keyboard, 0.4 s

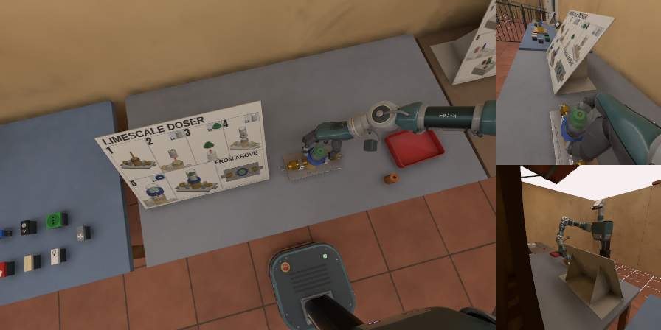R 207 751 244, -17 91 -39, -92 0 40, 49, tips 15 14 124, 24 78 126, 6 79 125, -10 43 56, -22 41 51. Base. Camera 832, -1 96 27, 100 1 0

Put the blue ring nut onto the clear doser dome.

> f1 e15 x15
